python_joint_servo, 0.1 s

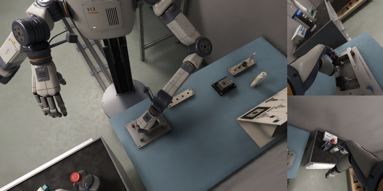R joints 86 32 -45 107 60 -115 53, 543 -154 551, 0 0 -100, 100 0 0, 96, tips 15 -12 123, 21 106 124, 4 106 125, -13 107 122, -28 104 102. L joints 42 39 -64 94 64 -49 -16, 526 106 108, 1 1 -100, -49 87 0, 24, tips 15 -28 124, 24 -67 126, 5 -67 125, -10 -42 56, -22 -42 51. Torso joints 858. Base. Camera 907 81 1156, -47 4 -88, 15 99 -4
right.servo_j([1.495, 0.564, -0.788, 1.859, 1.042, -2.011, 0.932])
right.gripper.move(0.096)
right.move_thumb(0.015, -0.012, 0.123)
right.move_index(0.021, 0.106, 0.124)
right.move_middle(0.004, 0.106, 0.125)
right.move_ring(-0.013, 0.107, 0.122)
right.move_little(-0.028, 0.104, 0.102)
left.servo_j([0.741, 0.688, -1.120, 1.645, 1.113, -0.860, -0.286])
left.gripper.move(0.024)
left.move_thumb(0.015, -0.028, 0.124)
left.move_index(0.024, -0.067, 0.126)
left.move_middle(0.005, -0.067, 0.125)
left.move_ring(-0.010, -0.042, 0.056)
left.move_little(-0.022, -0.042, 0.051)
torso.move(0.858)
base.move(0.000, 0.000, 0.000)

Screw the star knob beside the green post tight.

right.servo_j([1.494, 0.564, -0.788, 1.857, 1.041, -2.010, 0.930])
left.servo_j([0.820, 0.643, -1.152, 1.490, 1.453, -0.964, -0.818])
left.gripper.move(0.009)
left.move_thumb(0.016, -0.049, 0.117)
left.move_index(0.022, -0.055, 0.122)
left.move_middle(0.005, -0.058, 0.121)
left.move_ring(-0.011, -0.042, 0.056)
